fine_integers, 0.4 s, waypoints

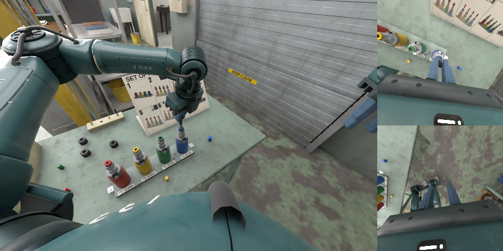R 393 -323 1104, 0 -1 -100, -12 -99 1, 31. L 450 120 994, 16 24 -96, 82 -57 0, 11. Base. Head 12 46. Camera 108 17 1316, 68 14 -72, 21 -98 0
39340,-32273,110364,31307,-1876,-46,3071,45041,11997,99403,-26385,-13883,-3857,1051,0,0,0,2079,8011

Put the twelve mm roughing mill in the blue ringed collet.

39335,-32271,110368,31307,-1876,-44,3071,45125,12008,98369,-26390,-13885,-3878,0,-5,1,0,2064,7995
